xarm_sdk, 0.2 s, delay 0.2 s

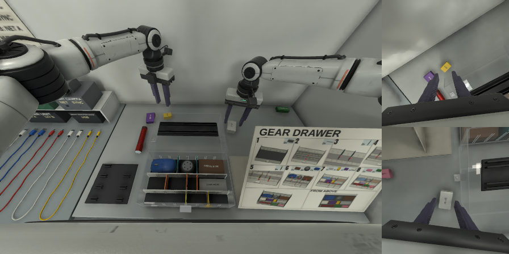R 540 -202 53, 0 0 -100, 25 97 0, 58. L 612 132 114, 0 0 -100, -40 -92 0, 42. Base. Head 0 52. Camera 145 0 516, 62 0 -79, 0 -100 0
right.set_servo_cartesian([540.3, -202.3, 53.3, 179.9, 0.1, 165.4])
right.set_gripper_position(386)
left.set_servo_cartesian([611.8, 131.9, 114.2, 179.9, 0.0, -23.4])
left.set_gripper_position(281)
base.move(0.0, 0.0, 0.0)
head.move(0.1, 51.9)

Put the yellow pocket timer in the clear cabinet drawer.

right.set_servo_cartesian([540.3, -202.2, 53.3, 179.9, 0.1, 165.4])
left.set_servo_cartesian([614.4, 128.6, 104.8, 180.0, -0.2, -39.1])
head.move(0.2, 51.9)
